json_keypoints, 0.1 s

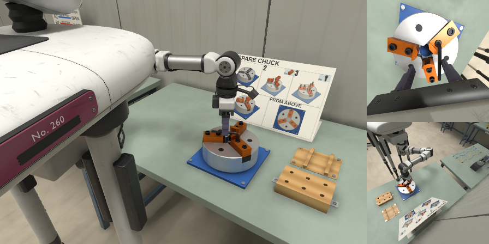R 580 -254 992, -2 0 -100, -97 -25 2, 67. Base. Camera -149 -406 1463, 79 33 -52, 36 -93 -4
{"arm": {"points": [582.2, -253.2, 1111.8, 622.4, -242.9, 991.2, 538.4, -264.5, 992.5]}, "base": [0.0, 0.0, 0.000]}

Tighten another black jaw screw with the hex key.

{"arm": {"points": [585.9, -251.7, 1111.9, 626.4, -241.2, 991.8, 544.7, -262.7, 992.1]}, "base": [0.1, 0.0, 0.000]}
